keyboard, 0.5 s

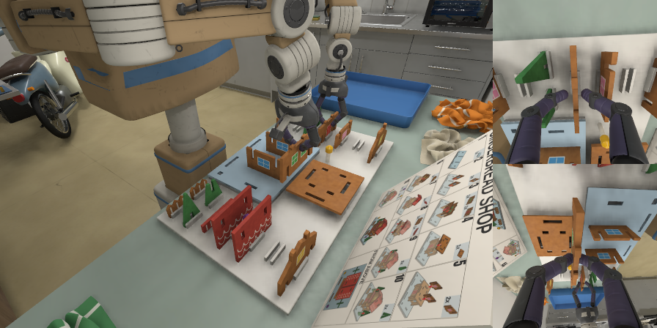R 99 347 512, 15 94 31, -78 -8 62, 1, tips 0 -8 145, 0 10 146. L 250 452 802, 0 100 -1, 78 0 -62, 20, tips 0 18 146, 0 -18 146. Base. Camera 528, -4 61 79, 100 7 0

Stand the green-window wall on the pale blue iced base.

R> a9 f1 w81 x1 L> x1
